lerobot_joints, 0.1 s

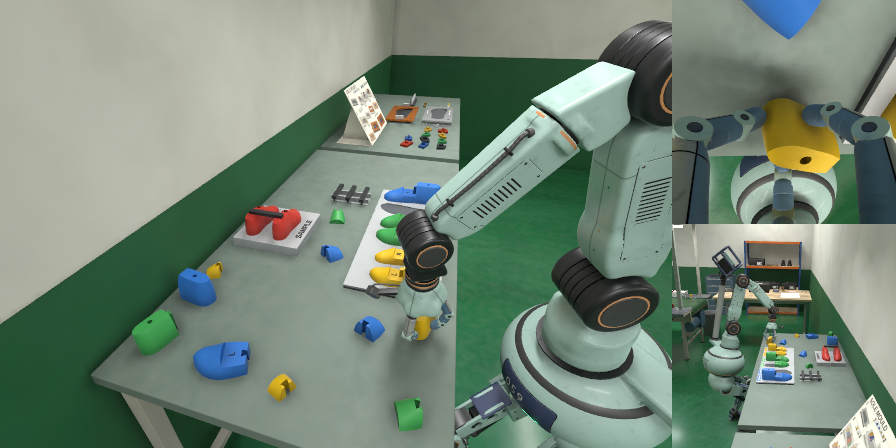R joints 17 -3 133 -9 47 134, 249 -122 39, -18 -13 -98, -78 -58 22, 38, tips 0 -26 145, 24 13 146, -24 13 146. Torso joints 120. Base. Camera 560 293 598, -25 -81 -54, -95 31 -1
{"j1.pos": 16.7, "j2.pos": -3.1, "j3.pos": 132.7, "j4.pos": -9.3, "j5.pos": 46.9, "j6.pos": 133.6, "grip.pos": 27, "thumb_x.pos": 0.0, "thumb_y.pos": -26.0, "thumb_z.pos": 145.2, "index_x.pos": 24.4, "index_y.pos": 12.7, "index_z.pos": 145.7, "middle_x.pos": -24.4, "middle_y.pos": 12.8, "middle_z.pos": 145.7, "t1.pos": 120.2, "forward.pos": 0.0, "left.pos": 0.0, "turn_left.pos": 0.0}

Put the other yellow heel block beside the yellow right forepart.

{"j1.pos": 19.4, "j2.pos": -7.4, "j3.pos": 131.1, "j4.pos": -8.0, "j5.pos": 51.8, "j6.pos": 125.2, "grip.pos": 16, "thumb_x.pos": 0.0, "thumb_y.pos": -16.8, "thumb_z.pos": 141.1, "index_x.pos": 8.4, "index_y.pos": 5.0, "index_z.pos": 138.4, "middle_x.pos": -8.3, "middle_y.pos": 5.2, "middle_z.pos": 138.3, "t1.pos": 120.3, "forward.pos": 0.0, "left.pos": -0.2, "turn_left.pos": 0.0}
